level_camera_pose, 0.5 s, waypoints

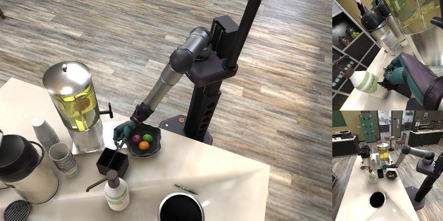R -147 1073 561, -4 29 -96, -99 8 7, 0, tips 15 43 123, 16 56 124, 7 45 63, -10 43 56, -22 41 51. Camera 1282, 6 81 59, 100 -7 0
R463768390496529404401508507000t500500500i500500500m500500500r500500500l500500500

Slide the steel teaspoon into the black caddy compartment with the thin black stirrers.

R460784389t501510496i501491497m500500501
